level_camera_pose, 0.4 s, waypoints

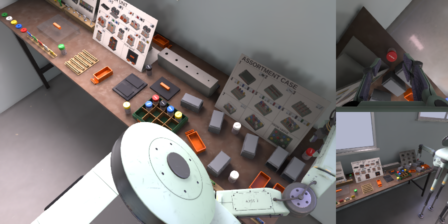R 631 1034 516, 0 100 0, 7 0 -100, 56. Base. Camera 1143, 0 83 56, 100 0 0
R658758379500600500507500400056 B500500500

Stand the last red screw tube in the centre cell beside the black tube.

R658771379500600500506500400026
